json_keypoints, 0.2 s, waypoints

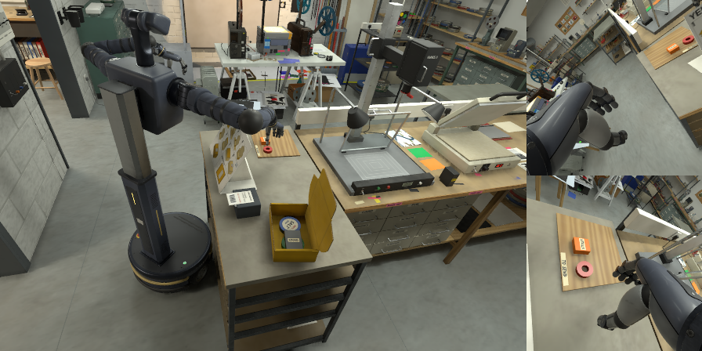R 407 -457 1024, 0 -1 -100, 100 4 0, 76, tips 15 1 124, 21 93 125, 4 93 125, -12 93 122, -27 94 107. L 444 210 1200, 13 -11 -99, -75 64 -17, 44, tips 15 -17 124, 21 -76 125, 4 -76 125, -13 -76 121, -28 -79 110. Base. Camera -805 -1044 1860, 69 35 -63, 50 -86 8
{"right": {"points": [407.4, -456.8, 1144.1, 359.2, -459.5, 1024.1, 455.6, -455.4, 1024.1], "thumb": [15.0, 1.3, 124.3], "index": [20.9, 92.8, 125.3], "middle": [4.2, 92.8, 125.3], "ring": [-12.0, 93.0, 122.0], "little": [-27.2, 93.8, 107.5]}, "left": {"points": [428.5, 223.3, 1318.1, 420.3, 230.3, 1194.5, 468.0, 189.5, 1205.4], "thumb": [14.7, -17.3, 124.4], "index": [20.5, -75.7, 124.9], "middle": [3.6, -76.1, 124.7], "ring": [-12.8, -76.4, 121.1], "little": [-27.9, -78.6, 109.5]}, "base": [0.0, 0.0, 0.000]}

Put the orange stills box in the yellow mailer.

{"right": {"points": [429.4, -431.1, 1143.7, 382.3, -440.5, 1023.7, 476.3, -420.6, 1023.7], "thumb": [14.9, 1.7, 124.3], "index": [21.0, 93.4, 125.3], "middle": [4.2, 93.4, 125.3], "ring": [-12.0, 92.8, 122.0], "little": [-27.3, 94.3, 107.7]}, "left": {"points": [428.5, 223.3, 1318.2, 420.5, 230.1, 1194.5, 467.9, 189.6, 1205.4], "thumb": [14.6, -17.3, 123.9], "index": [20.1, -75.8, 124.9], "middle": [3.7, -76.9, 124.7], "ring": [-12.8, -76.8, 121.4], "little": [-28.3, -79.0, 109.5]}}
